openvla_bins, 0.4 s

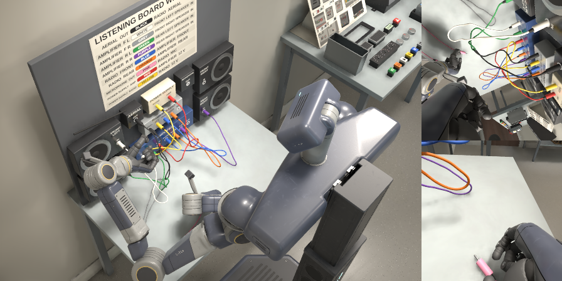R -24 221 1785, -30 23 93, 92 -18 35, 13, tips 17 27 106, 17 67 108, 6 44 74, -10 40 66, -21 39 60. L -185 4 1465, 53 -73 43, -16 -58 -80, 12, tips 18 -28 106, 17 -67 108, 6 -44 74, -10 -40 66, -21 -39 59. Base. Camera 1571, 2 -62 -79

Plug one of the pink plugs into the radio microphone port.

125 134 147 123 143 149 35 128 128 128 128 128 128 128 128 128 128 128 128 128 128 128 128 128 128 128 128 128 33 128 128 128 128 128 128 128 128 128 128 128 128 128 128 128 128 128 128
